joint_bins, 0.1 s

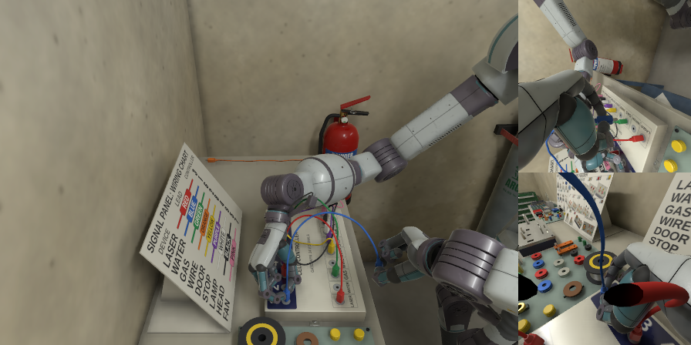R joints 55 7 -43 81 61 -64 11, 684 222 56, -37 46 -81, 76 65 3, 0, tips 24 43 133, 30 71 136, 9 56 79. L joints 85 84 -88 131 113 -33 -102, 496 230 168, 60 -25 -76, 39 92 0, 1, tips 25 -42 133, 28 -72 136, 9 -56 79. Torso joints 530. Base. Camera 703 747 761, 5 -83 -56, -100 -4 -3

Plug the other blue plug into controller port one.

128 128 128 128 128 128 127 0 128 128 128 128 128 128 128 128 128 128 128 128 128 128 128 128 0 128 128 128 128 128 128 128 128 128 128 128 128 128
